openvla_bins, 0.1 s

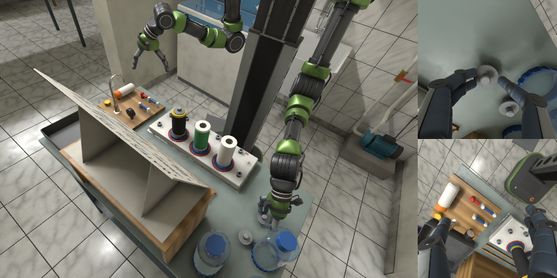R -270 -336 965, -12 64 76, 99 -2 17, 126, tips 0 -75 145, 12 74 146, -12 74 146. L 203 279 739, -12 64 76, 7 77 -64, 36, tips 0 27 146, 12 -26 147, -12 -26 146. Base. Camera 750, 12 -64 -76

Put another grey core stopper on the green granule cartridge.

128 128 128 128 128 128 255 128 128 128 128 128 128 128 128 128 128 128 128 128 128 128 53 128 128 128 128 128 128 128 128 128 128 128 128
